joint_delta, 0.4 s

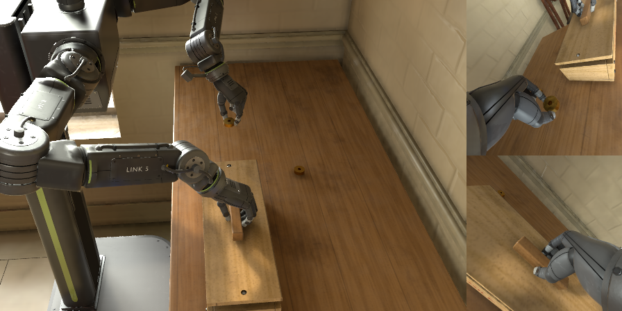R joints 52 103 -69 123 72 -38 27, 409 -412 128, 0 2 -100, 100 9 0, 17, tips 13 24 104, 16 53 105, 4 53 105, -11 52 103, -23 51 91. L joints 95 20 -102 118 54 -62 71, 423 -74 147, -1 0 -100, -77 64 0, 9, tips 14 -24 104, 14 -55 105, 6 -38 53, -8 -36 47, -18 -35 43. Torso joints 742. Base. Camera 349 -1167 893, 6 78 -62, 100 -7 0

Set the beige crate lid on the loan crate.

R494496491498484512510485t501524491i500486495m500494497r501498500l500501500 L500500500501500500500491t501477491i503523490m500500501r500500500l500500500 B500500500
